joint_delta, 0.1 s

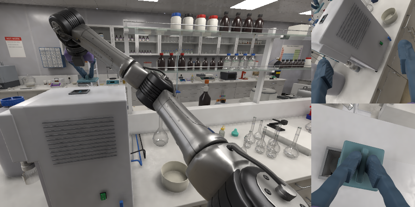R joints 109 35 -68 59 -133 107 54, 647 -435 597, 45 -47 -76, -72 -69 0, 8. L joints 66 35 -24 111 -72 77 -41, 433 90 551, 8 -93 -35, -90 8 -43, 100. Torso joints 328. Camera 90 -79 662, 51 -81 -31, -85 -53 0

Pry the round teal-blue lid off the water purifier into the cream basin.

R527566469547539511500492 L501500500500500500501500
